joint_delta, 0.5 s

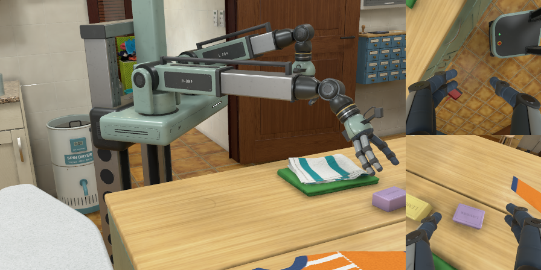R joints 11 90 223 -15 -48 101, 832 -376 961, 62 -32 -71, -33 -93 14, 117, tips 0 -68 146, 12 67 146, -12 66 147. L joints -10 104 76 0 -104 0, 523 84 1013, 0 0 -100, -98 18 0, 58, tips 0 38 145, 12 -37 147, -12 -37 147. Torso joints 624. Camera 853 -1560 1404, -39 87 -30, 92 40 -4

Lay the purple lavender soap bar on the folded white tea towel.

R479501540421435753501t500499499i500500500m500501500 Lt500500500i500500500m500499500
